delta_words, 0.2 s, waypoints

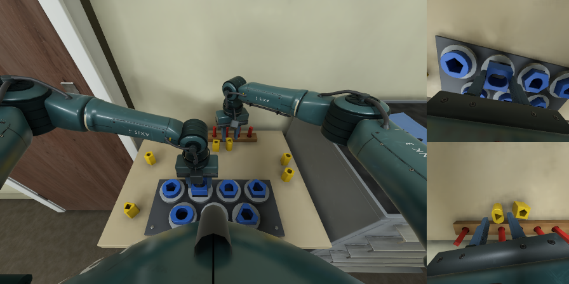R 66 447 462, 0 100 -1, -98 0 -21, 40. L -44 455 257, 0 100 0, 100 0 0, 48. Base. Head 0 46. Camera 514, 0 72 70, 100 0 0

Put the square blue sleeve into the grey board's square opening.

R down 2 away 1 tipaway 1 ccw 1 L down 2 tipaway 0 close 10 B500500500
